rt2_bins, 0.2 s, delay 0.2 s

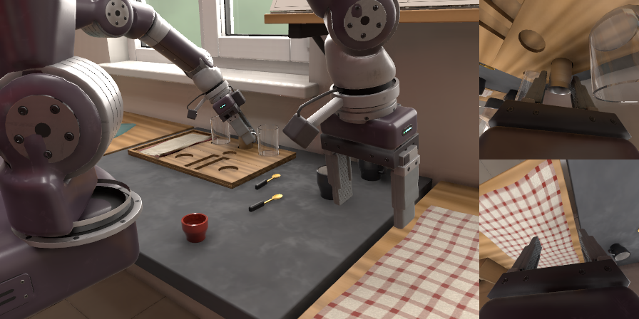R 337 -379 933, 21 -2 -98, 9 100 0, 75. L 656 135 847, 36 -41 -84, 75 66 0, 47. Base. Camera -95 -594 1161, 66 67 -34, 70 -71 -4

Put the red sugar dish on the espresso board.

0 128 128 128 128 128 128 52 128 129 130 128 128 128 102 128 128 128
